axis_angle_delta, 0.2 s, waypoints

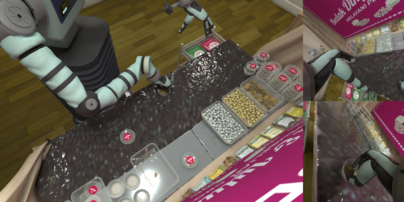R 478 -84 -4, 0 0 -100, 100 -7 0, 3, tips 15 27 90, 15 48 91, 6 37 56. L 560 -25 317, 0 0 -100, -100 0 0, 81, tips 13 10 103, 18 -89 104, 3 -89 105. Camera 509 -573 775, -9 47 -88, 98 19 0

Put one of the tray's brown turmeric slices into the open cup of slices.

right position: 0.0 0.0 0.2; gripper: 0.3; thumb: -0.1 0.0 0.0; middle: 0.0 0.0 0.1
left position: 0.0 0.0 0.0; rotation: -0.51 -0.86 0.07 0.1
